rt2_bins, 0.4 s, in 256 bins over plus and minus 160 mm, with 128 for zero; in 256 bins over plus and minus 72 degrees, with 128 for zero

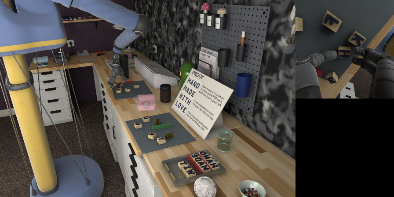R 543 122 769, 0 0 -100, -96 -27 0, 41, tips 0 -32 159, 15 31 160, -15 31 160. Base. Camera -36 -1573 1460, 41 82 -41, 89 -46 -4

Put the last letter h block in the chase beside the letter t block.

0 128 128 126 128 128 128 198 128 133 128 128 125 128 128 124 128 128 128 128
